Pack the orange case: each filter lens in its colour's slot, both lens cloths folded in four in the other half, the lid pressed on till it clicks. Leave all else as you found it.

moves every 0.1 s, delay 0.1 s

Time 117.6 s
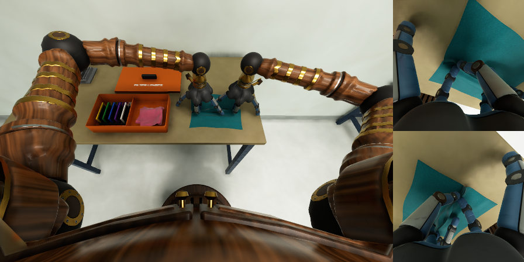C562 R554664373500600500475500403000t500492679i623500673m500510678r375500673e643587318 L505664372500600500524500597000t500509679i621500674m500490678r372500672e406569348 E500561

R499476504i494500503e498486506 L499476504r499500499
R499471510 L499472510
R499467516i497500502 L499468515
R499466518 L499466518i499500501
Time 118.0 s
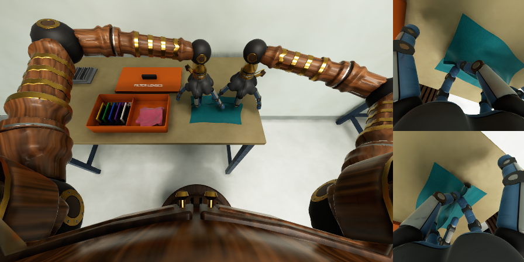C562 R554651378500600500475500403000t500492679i616500676m500510678r376500674e642579321 L505651377500600500524500597000t500509679i616500676m500490678r375500674e406560348 E500561

R499463521 L499463521
R499463521e490477513 L499463522
R499467524 L499467523
R499473527 L498473527e510489502
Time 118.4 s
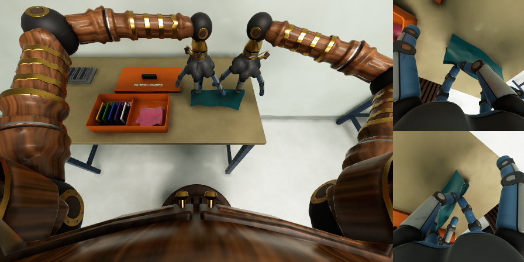C562 R554637386500600500475500403000t500492679i615500677m500510678r376500674e639572325 L505637386500600500524500597000t500509679i616500677m500490678r376500674e407555348 E500561

R499482530 L499482531e513492503
R499490532 L499490532e517499505
R499496530 L499496530e515502504
R499498526 L499499525
